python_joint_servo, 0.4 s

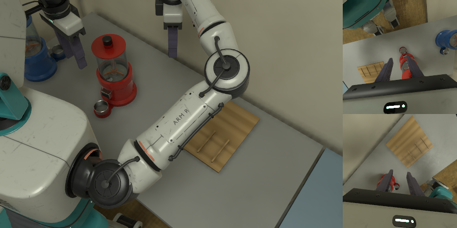R joints 116 30 -94 76 -70 104 116, 510 -179 338, 0 0 -100, -93 -37 0, 50. L joints 116 24 -83 104 -63 101 -118, 361 62 338, 1 0 -100, 37 93 1, 50. Torso joints 356. Base. Camera -126 -434 996, 52 21 -83, 37 -93 0
right.servo_j([2.017, 0.531, -1.641, 1.333, -1.228, 1.809, 2.023])
right.gripper.move(0.050)
left.servo_j([2.031, 0.426, -1.447, 1.819, -1.092, 1.757, -2.055])
left.gripper.move(0.050)
torso.move(0.356)
base.move(0.000, 0.000, 0.000)

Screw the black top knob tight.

left.servo_j([2.031, 0.426, -1.445, 1.819, -1.084, 1.760, -2.053])
